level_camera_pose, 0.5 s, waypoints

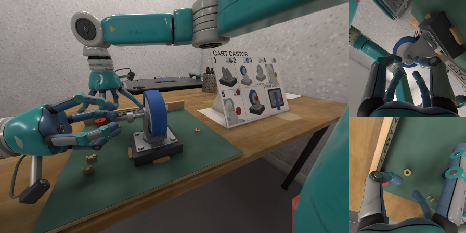R -201 152 347, 0 100 -2, 14 -2 -99, 32, tips 0 -23 111, 96 0 108, 0 22 111, -93 0 112. L -122 105 200, 92 0 40, 0 100 0, 36, tips 0 24 123, 25 0 123, 0 -25 123, -24 0 123. Base. Head -41 26. Camera 227, 0 43 90, 100 0 0
R450538337500600498514498401032t500500500i500500500m500500500r500500500 L469526300592500540500600500036t500500500i500500500m500500500r500500500 B500500500 E500500

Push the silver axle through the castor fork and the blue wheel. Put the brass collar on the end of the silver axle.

R449540337499600498514499401032i500500501r497500497
